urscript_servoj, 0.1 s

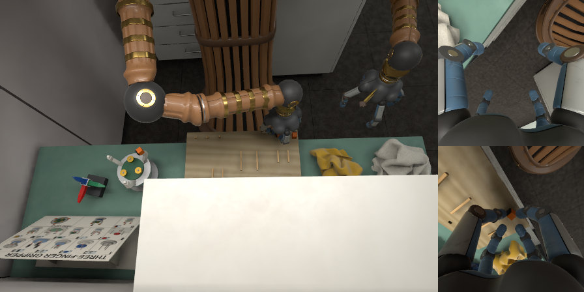R joints 2 73 -112 103 68 -74 5, 427 172 76, 0 0 -100, -22 98 0, 35, tips 0 -27 179, 28 0 178, 0 28 178, -28 0 178. L joints -59 -55 67 130 50 -97 104, 340 500 109, 0 0 -100, -1 -100 0, 150, tips 0 85 179, 85 0 179, 0 -84 179, -84 0 179. Torso joints 498. Base. Camera 861 50 1125, -33 -10 -94, -1 99 -10
servoj([0.0302, 1.2713, -1.9468, 1.7906, 1.1786, -1.2912, 0.0833]) # right
rq_move(209) # right
set_thumb([0.000, -0.027, 0.179]) # right
set_index([0.028, 0.000, 0.178]) # right
set_middle([0.000, 0.028, 0.178]) # right
set_ring([-0.028, 0.000, 0.178]) # right
servoj([-1.0316, -0.9627, 1.1709, 2.2774, 0.8647, -1.6964, 1.8106]) # left
rq_move(60) # left
set_thumb([0.000, 0.085, 0.179]) # left
set_index([0.085, 0.000, 0.179]) # left
set_middle([0.000, -0.084, 0.179]) # left
set_ring([-0.084, 0.000, 0.179]) # left
set_torso([0.498])
set_base([0.000, 0.000, 0.0000])

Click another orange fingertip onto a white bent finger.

servoj([0.0334, 1.2542, -1.9599, 1.7784, 1.1515, -1.2732, 0.0810]) # right
rq_move(208) # right
set_thumb([0.000, -0.027, 0.178]) # right
set_ring([-0.028, 0.000, 0.179]) # right
rq_move(59) # left
set_index([0.084, 0.000, 0.179]) # left
set_middle([0.000, -0.085, 0.179]) # left
set_ring([-0.085, 0.000, 0.179]) # left
set_base([0.000, 0.000, -0.0002])
